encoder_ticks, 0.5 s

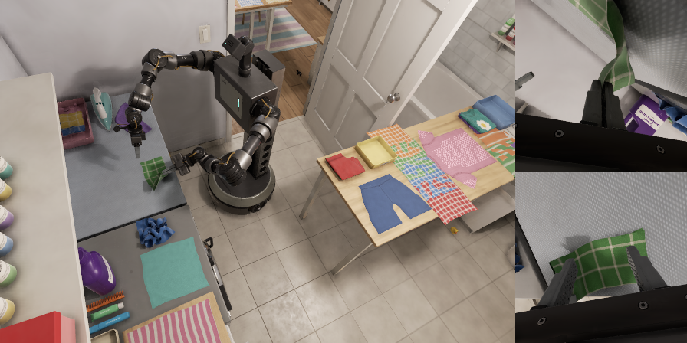R joints 113 2 -127 67 -42 26 4, 693 -27 981, 26 27 -93, -24 -91 -33, 64. L joints 89 30 -131 117 35 -69 -67, 624 120 925, 92 -23 -31, 8 90 -43, 2. Torso joints 677. Base. Camera 839 1024 2238, -40 -40 -83, -80 59 9
3337,2072,600,2809,1571,2342,2088,64,3064,2388,557,3384,2447,1268,1283,2,677,0,0,2048

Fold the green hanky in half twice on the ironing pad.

3339,2053,595,2787,1564,2362,2083,65,3057,2265,440,3360,2847,1225,805,3,678,0,0,2048
